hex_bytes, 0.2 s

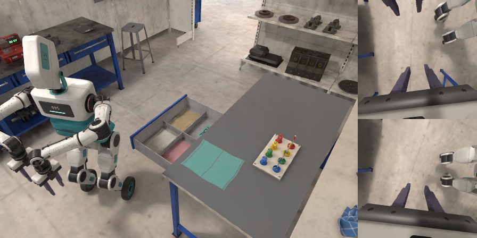R -823 1128 793, 0 100 0, 47 0 88, 48. L -666 1130 710, 0 100 0, 47 0 88, 48. Base. Camera 2052, -2 67 74, 100 2 0

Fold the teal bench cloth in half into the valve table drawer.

7FA8028018008008009FD800800800800800800A0097C820989
